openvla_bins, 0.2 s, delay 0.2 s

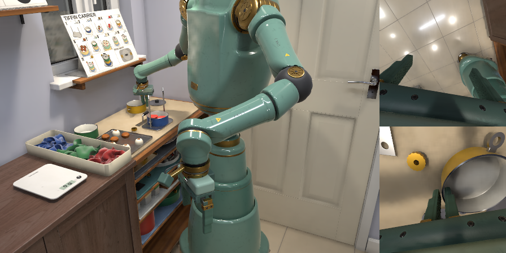R -261 -132 1972, 6 81 58, -99 -3 13, 9. L 16 217 832, 3 92 40, -41 -35 84, 110. Base. Camera 1489, -3 -92 -40

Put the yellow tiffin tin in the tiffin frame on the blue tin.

128 124 124 128 128 128 0 128 128 128 128 128 128 255 128 128 128
